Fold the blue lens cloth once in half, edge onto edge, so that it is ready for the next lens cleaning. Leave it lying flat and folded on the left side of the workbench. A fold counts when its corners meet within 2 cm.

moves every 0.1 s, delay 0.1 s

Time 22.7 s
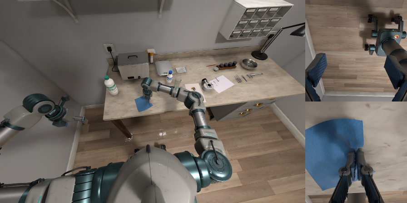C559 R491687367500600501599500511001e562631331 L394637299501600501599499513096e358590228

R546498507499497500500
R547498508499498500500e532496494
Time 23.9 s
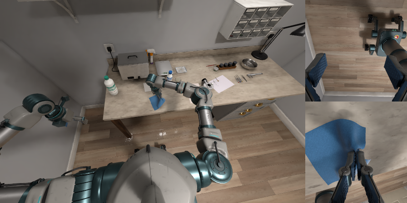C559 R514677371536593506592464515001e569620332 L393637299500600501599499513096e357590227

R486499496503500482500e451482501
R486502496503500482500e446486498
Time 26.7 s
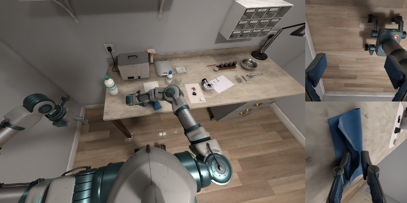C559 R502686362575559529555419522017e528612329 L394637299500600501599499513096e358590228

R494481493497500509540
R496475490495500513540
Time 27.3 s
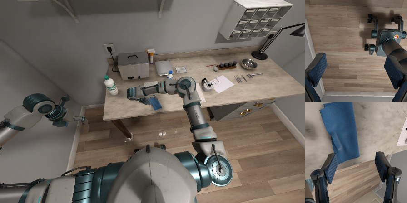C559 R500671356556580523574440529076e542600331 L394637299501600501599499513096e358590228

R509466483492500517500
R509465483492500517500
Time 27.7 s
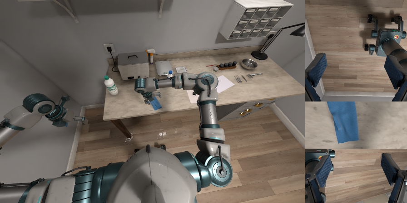C559 R503656348533593514587464535084e562592330 L394637299501600501599499513096e358590228

R503492495
hold
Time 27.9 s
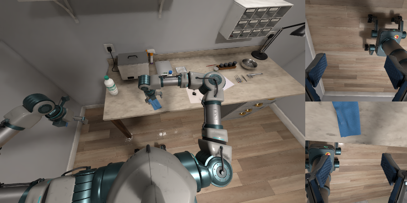C559 R504653347527596511589471535084e568591329 L394637299500600501599499513096e357590228

R500499500
hold
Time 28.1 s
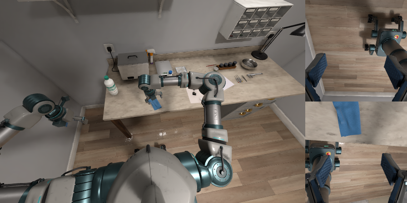C559 R504653346527596511589471535084e568591329 L393637299500600501599499513096e358590228

hold
hold
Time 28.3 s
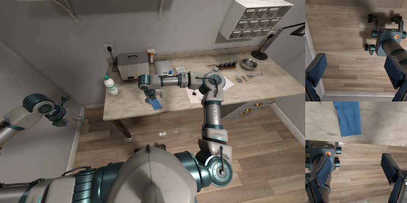C559 R504653347527596511589471535084e568591329 L393637299501600501599499513096e358590228

hold
hold
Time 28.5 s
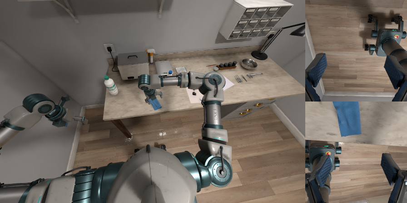C559 R504653347527596511589471535084e568591329 L394637299500600501599499513096e358590228

hold
hold
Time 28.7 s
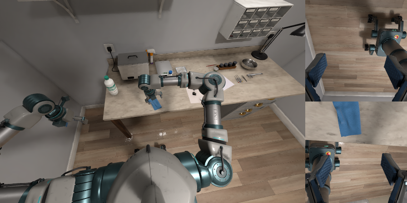C559 R504653347527596511589471535084e568591329 L394637299500600501599499513096e358590228

hold
hold
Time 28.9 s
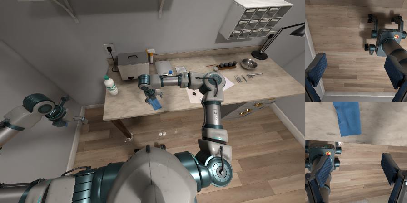C559 R504653347527596511589471535084e568591329 L394637299500600501599499513096e358590228

done
